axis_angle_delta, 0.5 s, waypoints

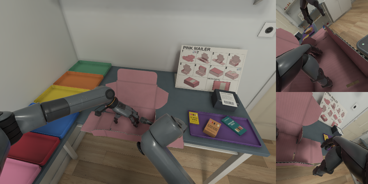R 457 -81 882, 2 -1 -100, 85 -53 2, 81, tips 17 0 124, 28 94 125, 6 100 125, -17 99 121. L 551 142 797, 2 -2 -100, -2 100 -2, 96, tips 18 9 122, 29 -105 124, 6 -107 125, -18 -107 121. Base. Head 9 41. Camera 131 12 1402, 74 11 -66, 15 -99 0

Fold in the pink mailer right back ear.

right position: -6.6 3.0 -1.2; rotation: 0.14 0.62 0.77 2.2; gripper: 4.9; thumb: 0.0 1.6 0.0; index: -0.1 -1.5 0.0; middle: 0.0 -1.6 0.0; ring: 0.2 -1.9 0.0
left position: -0.2 0.3 -1.0; rotation: 0.88 0.47 0.02 1.6; gripper: 9.5; thumb: 0.1 0.0 0.0; index: 0.0 -0.2 -0.1; middle: 0.0 0.5 0.2; ring: 0.0 -0.1 0.0
base: 0.0 0.0 0.0
head: 0.1 0.0
